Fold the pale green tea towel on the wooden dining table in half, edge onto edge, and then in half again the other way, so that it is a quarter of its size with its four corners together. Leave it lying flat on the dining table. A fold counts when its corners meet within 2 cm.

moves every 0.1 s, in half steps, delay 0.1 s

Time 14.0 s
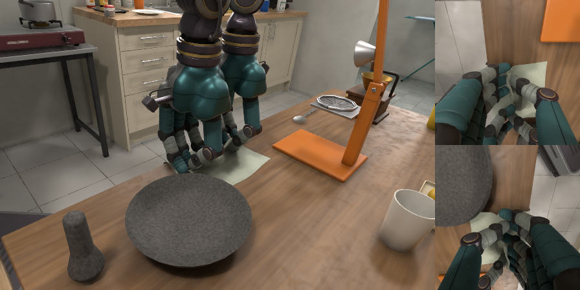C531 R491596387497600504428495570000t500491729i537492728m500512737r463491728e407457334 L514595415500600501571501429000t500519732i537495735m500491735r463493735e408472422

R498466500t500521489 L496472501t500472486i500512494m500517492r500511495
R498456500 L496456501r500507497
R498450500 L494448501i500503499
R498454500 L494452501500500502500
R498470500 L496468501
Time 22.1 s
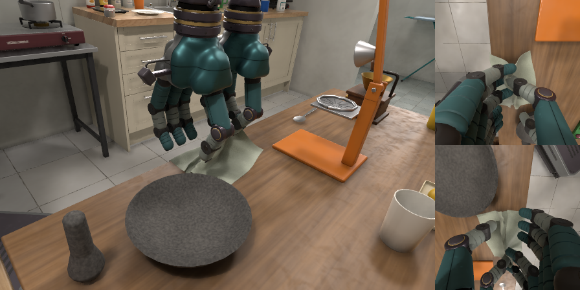C531 R491583386499600502428498569056t500456732i537541734m500541735r463541734e404449333 L514584415499600502571502429000t500512730i537509728m500485736r463504728e407465422

R512542498t500504500i500497500m500496500r500497500
R504538499t500504500i500496500r500496500
R500528500i500496501r500496501
R498518500t500508498i500496499m500496499r500496499
R498508498t500500501i500499500m500499500r500499500
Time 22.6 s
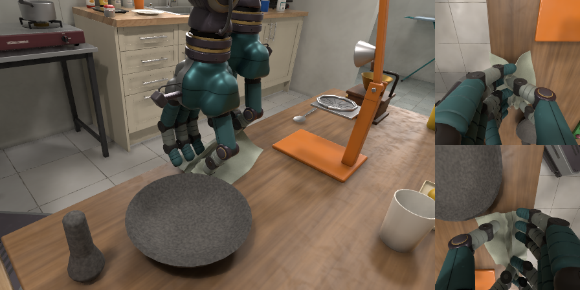C531 R495593386497600502428496570040t500465731i537534734m500533735r463535734e407459336 L514584415499600501571502429000t500512730i537509728m500485736r463504729e407464422

R498502498t500499501i500499500r500499500
hold
hold
hold
Rt500498500
Rt500492500i500506500m500506500r500506500
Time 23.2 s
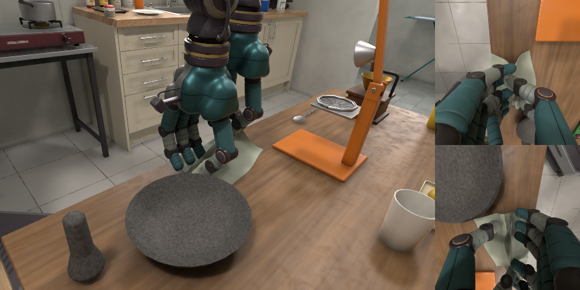C531 R495596386498600502428497570037t500466732i537532734m500532735r463532734e407459336 L514584415499600502571502429000t500512730i537509728m500485736r463504729e407465422

Rt500485500i500511500m500512500r500511500
Rt500478499i500516500m500516500r500516500
R498496500498500498500t500473499i500518500m500518500r500518500
Rt500471498i500518500m500518500r500518500
R496496503t500482500i500517500m500517500r500517500
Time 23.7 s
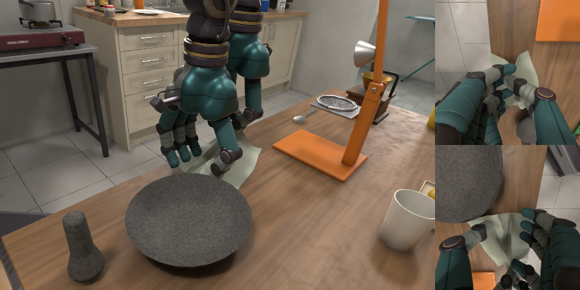C531 R495596386499600501428498570081t500441731i537550735m500550735r463550735e407459336 L514584415499600502571502429000t500512730i537509728m500485736r463504728e407465422

Rt500494501
Rt500502501
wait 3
Rt500501500
hold
hold
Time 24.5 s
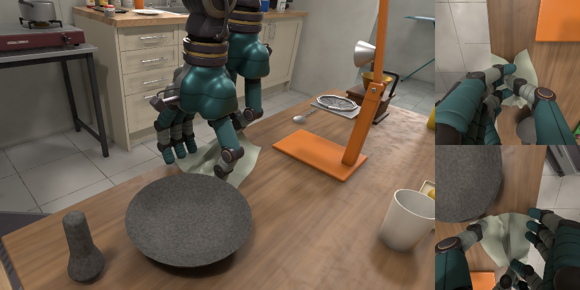C531 R495596386499600501428498570104t500432732i537564735m500564735r463564735e407458336 L514584415499600502571502429000t500512730i537509728m500485736r463504728e407465422

hold
hold
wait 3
R500482500t500503500i500497500m500497500r500497500 L496500501
R502466500t500509500i500492500m500492500r500492500 L498504502
R506462499t500512500i500488500m500488500r500488500 L499508504
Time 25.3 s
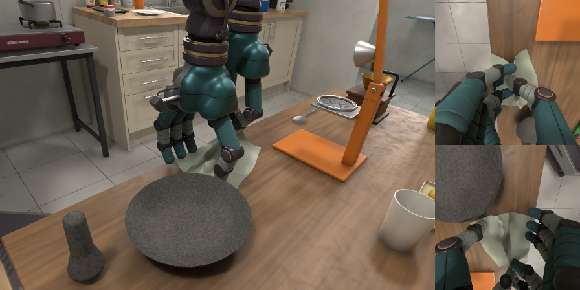C531 R495595386499600501428498570103t500432732i537564735m500564735r463564735e407458336 L514585415499600502571502429000t500512730i537509728m500485736r463504728e407465422

R506472499t500512500i500488500m500488500r500488500 L499512504
R508486497t500512500i500488500m500488500r500488500 L501512504
R508498497t500512500i500488500m500488500r500488500 L501510504
R504512499t500512500i500488500m500487500r500488500 L498508502
R502522500t500512500i500489500m500494500r500489500 L498508502
